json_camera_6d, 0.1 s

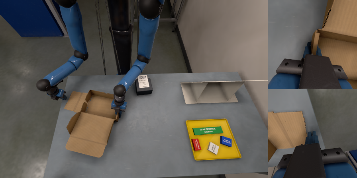R -528 68 933, 2 41 91, -99 -10 7, 4. L -109 187 880, -11 79 60, -98 -20 8, 13. Base. Camera 894, 2 -46 -89
{"right": {"position": [-0.528, 0.068, 0.933], "rotation": [-0.122, 0.908, -0.400, -0.992, -0.104, 0.066], "gripper": 0.004}, "left": {"position": [-0.109, 0.187, 0.880], "rotation": [-0.184, 0.580, -0.794, -0.977, -0.196, 0.083], "gripper": 0.013}, "base": [0.000, 0.000, 0.000]}

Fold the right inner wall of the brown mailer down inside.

{"right": {"position": [-0.526, 0.074, 0.945], "rotation": [-0.121, 0.908, -0.400, -0.992, -0.104, 0.066], "gripper": 0.007}, "left": {"position": [-0.109, 0.189, 0.884], "rotation": [-0.181, 0.579, -0.795, -0.977, -0.196, 0.080], "gripper": 0.004}, "base": [0.000, 0.000, 0.000]}
